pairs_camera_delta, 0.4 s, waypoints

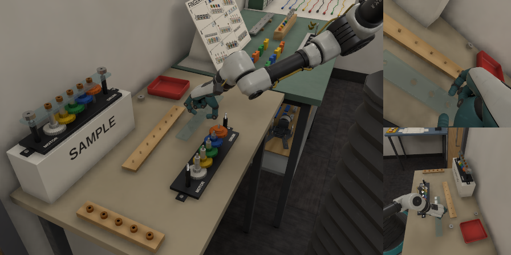R 32 -34 1048, 0 80 59, -89 -27 36, 21, tips 17 22 107, 17 70 108, 7 45 62, -10 43 56, -22 42 51. Base. Camera 608, 0 -81 -59

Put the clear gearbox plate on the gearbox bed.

position x=-5 y=-13 z=-28 rotation rx=+0.0 ry=+0.1 rz=-0.1 grip=-15 thumb thumb_x=+0 thumb_y=+8 thumb_z=-2 index index_x=+1 index_y=-9 index_z=-3 middle middle_x=+0 middle_y=-1 middle_z=+0 ring ring_x=+0 ring_y=+0 ring_z=+0 little little_x=+0 little_y=+0 little_z=+0 | base forward=+0 left=+0 turn_left=+0.0
